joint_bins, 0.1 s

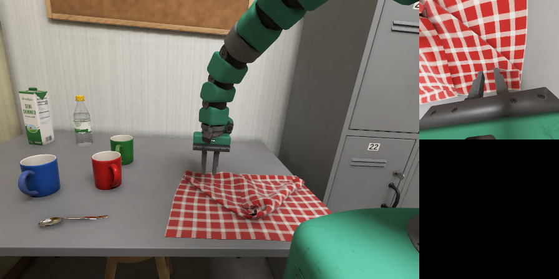R joints -56 17 30 18 -42 17 34, 544 238 55, -4 1 -100, 1 100 1, 22. Torso joints 331. Camera -80 302 362, 95 -9 -31, -7 -99 8

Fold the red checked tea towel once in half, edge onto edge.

124 132 124 123 149 131 115 52 128
